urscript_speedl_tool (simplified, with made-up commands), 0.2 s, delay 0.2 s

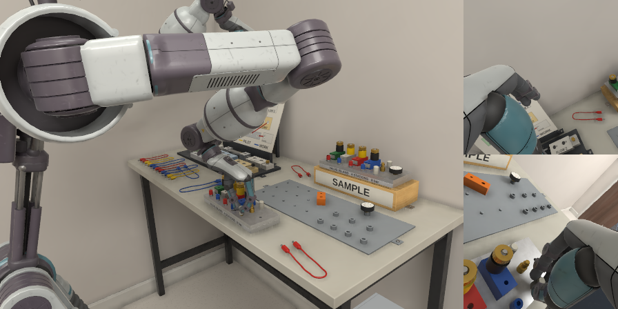R -4 459 983, 2 100 -7, 86 -5 -51, 4, tips 21 46 153, 34 69 155, 9 71 154. L 50 46 1351, 0 100 0, -79 0 -62, 119, tips 22 14 152, 30 -130 154, 6 -130 154. Camera 1372, -2 29 96, 100 7 0

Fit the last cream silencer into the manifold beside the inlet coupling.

right: speedl(in_tool([0.000, 0.001, 0.021, 0.00, 0.00, 0.00]), a=5)
right: rq_move(255)
right: set_thumb([0.000, 0.000, 0.000])
right: set_index([0.000, 0.000, 0.000])
right: set_middle([0.000, 0.000, 0.000])
left: speedl(in_tool([0.000, 0.000, 0.000, 0.00, 0.00, 0.00]), a=5)
left: rq_move(0)
left: set_thumb([0.000, 0.000, 0.000])
left: set_index([0.000, 0.000, 0.000])
left: set_middle([0.000, 0.000, 0.000])
